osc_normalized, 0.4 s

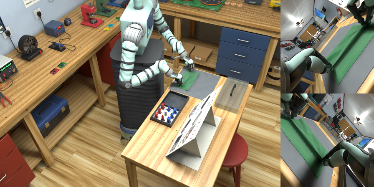R 321 -174 24, 25 -3 -97, 96 -11 25, 0, tips 12 33 105, 14 44 106, 5 38 53. L 377 -5 24, 22 -12 -97, -85 46 -25, 0, tips 13 -32 106, 14 -42 105, 5 -38 53. Base. Camera 451 -1616 1320, -21 69 -69, 97 23 -6

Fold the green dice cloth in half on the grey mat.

[0.014, -0.005, 0.004, 0.027, 0.200, 0.000, 0.69, -0.008, -0.189, 0.036, -0.027, 0.199, 0.040, 0.000, -0.006, 0.038, 0.017, -0.006, 0.002, 0.100, 0.183, 0.000, 0.69, -0.007, 0.186, 0.037, -0.028, -0.213, 0.045, 0.000, 0.003, 0.035, 0.000, 0.000, 0.000]
